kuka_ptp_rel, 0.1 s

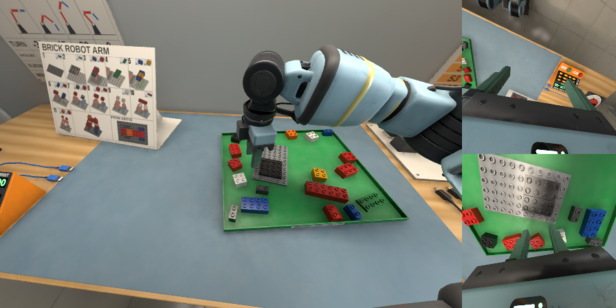R joints 132 26 -85 97 95 -96 -24, 531 -93 56, 0 0 -100, -100 -9 0, 39. L joints 50 136 21 109 -35 101 -151, 334 350 319, 0 0 -100, 0 100 0, 110. Torso joints 243. Base. Head -5 45. Camera 244 -7 363, 70 -6 -71, -9 -100 0

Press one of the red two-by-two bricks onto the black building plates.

R: PTP_REL {A1 -0.20, A2 -2.55, A3 0.18, A4 -2.41, A5 -0.33, A6 -0.16, A7 -5.04}
